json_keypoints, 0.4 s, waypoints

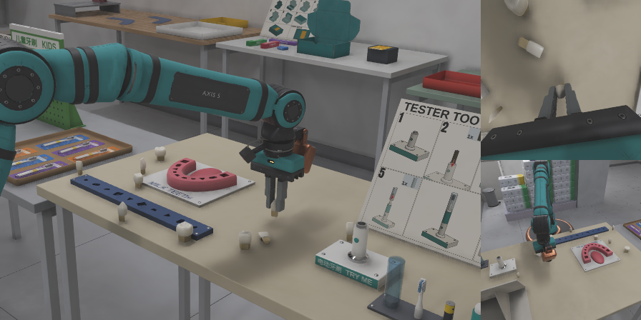R 849 6 845, 0 0 -100, -30 95 0, 16. Camera 93 -993 1404, 52 78 -34, 84 -54 2
{"arm": {"points": [848.6, 5.5, 965.4, 854.1, -11.7, 845.4, 843.1, 23.0, 845.4]}}

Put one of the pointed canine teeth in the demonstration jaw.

{"arm": {"points": [837.8, 48.9, 1000.8, 840.7, 32.7, 880.8, 834.6, 65.3, 880.8]}}
